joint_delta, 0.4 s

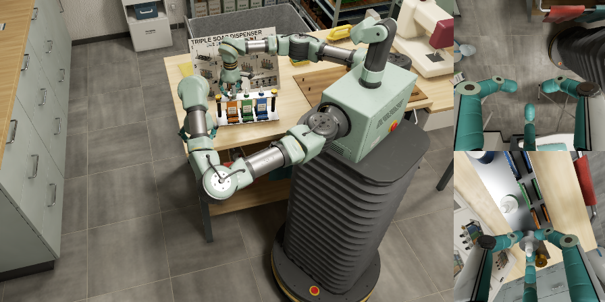R joints 86 -7 -86 44 -132 110 106, 602 60 137, 0 0 -100, 2 100 0, 26, tips 0 -20 145, 19 7 145, -18 13 146. L joints 100 84 -69 116 -145 160 -125, 321 460 314, 0 0 -100, 0 -100 0, 44, tips 0 30 132, 26 -15 133, -26 -15 133. Torso joints 432. Base. Camera -389 962 1231, 51 -44 -74, -69 -73 -4

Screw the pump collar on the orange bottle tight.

R502501501500499503507503t500497500i502501500m498501500 L500500500500500500501499t500500500i500500500m500500500 B500500500
